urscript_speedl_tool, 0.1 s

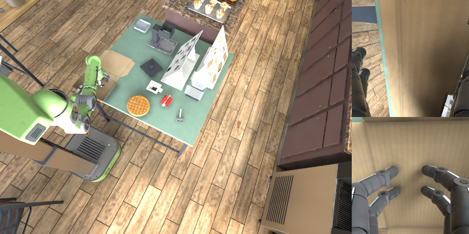R -442 1286 793, 0 100 0, -42 0 -91, 33, tips 18 -24 147, 18 24 147, -18 24 147, -18 -24 147. L -537 1262 673, 37 48 80, 20 -88 43, 126, tips 19 74 147, 18 -74 147, -18 -74 147, -18 74 147. Base. Camera 2064, 10 92 37, 99 -11 0

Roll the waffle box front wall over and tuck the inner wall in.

speedl(in_tool([0.004, -0.007, -0.033, 0.00, 0.00, 0.00]), a=5) # right
rq_move(200) # right
set_thumb([0.000, 0.031, -0.010]) # right
set_index([0.000, -0.052, -0.020]) # right
set_middle([0.000, -0.052, -0.020]) # right
set_ring([0.000, 0.040, -0.015]) # right
speedl(in_tool([0.006, 0.007, -0.064, 0.30, 0.04, -0.02]), a=5) # left
rq_move(25) # left
set_thumb([0.000, -0.011, -0.004]) # left
set_index([0.000, 0.000, 0.000]) # left
set_middle([0.000, 0.000, 0.000]) # left
set_ring([0.000, 0.000, 0.000]) # left
set_base([0.000, 0.000, 0.00])
